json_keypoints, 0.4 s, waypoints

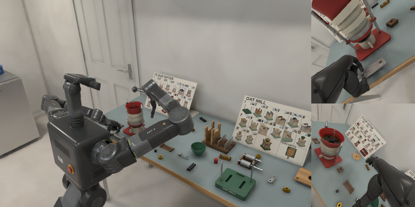R 489 -24 272, -2 1 -100, 91 42 -1, 96, tips 13 -27 114, 21 122 114, 4 122 115, -13 123 111, -29 119 91. L 389 298 21, 0 0 -100, -100 -2 0, 10, tips 18 -29 106, 19 -63 109, 6 -45 62, -10 -43 56, -22 -42 51. Base. Camera -407 -965 991, 61 64 -46, 70 -71 -6
{"right": {"points": [490.7, -25.2, 391.9, 436.0, -48.5, 272.6, 541.3, 0.1, 271.3], "thumb": [13.1, -27.4, 113.7], "index": [21.3, 121.6, 114.1], "middle": [4.2, 122.1, 114.8], "ring": [-12.6, 122.7, 111.5], "little": [-28.7, 118.7, 90.5]}, "left": {"points": [388.9, 298.9, 140.6, 374.1, 298.1, 20.6, 404.3, 298.8, 20.6], "thumb": [17.8, -28.7, 106.2], "index": [18.7, -63.2, 109.1], "middle": [6.1, -44.7, 62.4], "ring": [-10.1, -43.2, 55.7], "little": [-21.8, -42.1, 50.6]}, "base": [0.0, 0.0, 0.000]}

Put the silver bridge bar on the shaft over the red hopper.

{"right": {"points": [490.6, -25.5, 391.8, 436.0, -48.8, 272.5, 541.3, -0.2, 271.2], "thumb": [15.0, -28.2, 112.9], "index": [21.3, 121.8, 113.3], "ring": [-12.5, 122.3, 111.8], "little": [-28.9, 118.6, 90.6]}, "left": {"points": [390.3, 298.6, 144.6, 380.4, 298.0, 24.6, 400.4, 298.4, 24.6], "thumb": [16.9, -33.9, 103.2], "index": [20.5, -49.5, 101.5], "middle": [6.1, -44.0, 63.0], "ring": [-10.3, -42.7, 55.9], "little": [-21.4, -42.1, 50.5]}, "base": [0.1, 0.1, 0.000]}
